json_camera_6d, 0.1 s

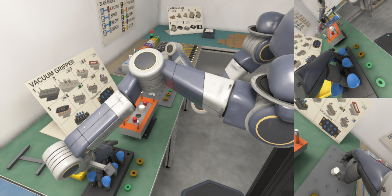R 19 -83 1038, 0 82 58, -94 -20 28, 34, tips 15 22 124, 23 71 125, 6 71 125, -10 40 66, -21 39 60. L -138 246 631, 4 81 59, -30 57 -76, 96, tips 17 1 125, 20 -91 126, 5 -153 102, -18 -145 97, -38 -123 85. Base. Camera 1411, 0 -82 -57
{"right": {"position": [0.019, -0.083, 1.038], "rotation": [-0.340, 0.541, -0.769, -0.940, -0.200, 0.275], "gripper": 0.034, "thumb": [0.015, 0.022, 0.124], "index": [0.023, 0.071, 0.125], "middle": [0.006, 0.071, 0.125], "ring": [-0.010, 0.040, 0.066], "little": [-0.021, 0.039, 0.060]}, "left": {"position": [-0.138, 0.246, 0.631], "rotation": [0.955, 0.145, -0.260, -0.296, 0.574, -0.763], "gripper": 0.096, "thumb": [0.017, 0.001, 0.125], "index": [0.020, -0.091, 0.126], "middle": [0.005, -0.153, 0.102], "ring": [-0.018, -0.145, 0.097], "little": [-0.038, -0.123, 0.085]}, "base": [0.000, 0.000, 0.000]}

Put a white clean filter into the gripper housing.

{"right": {"position": [0.020, -0.078, 1.041], "rotation": [-0.340, 0.541, -0.769, -0.941, -0.200, 0.275], "gripper": 0.034, "thumb": [0.015, 0.022, 0.125], "index": [0.023, 0.071, 0.125], "middle": [0.006, 0.072, 0.125], "ring": [-0.010, 0.040, 0.066], "little": [-0.021, 0.039, 0.060]}, "left": {"position": [-0.138, 0.246, 0.630], "rotation": [0.955, 0.145, -0.260, -0.295, 0.574, -0.763], "gripper": 0.093, "thumb": [0.018, -0.010, 0.127], "index": [0.020, -0.080, 0.126], "middle": [0.005, -0.153, 0.102], "ring": [-0.018, -0.145, 0.098], "little": [-0.038, -0.123, 0.085]}, "base": [0.000, 0.000, 0.000]}
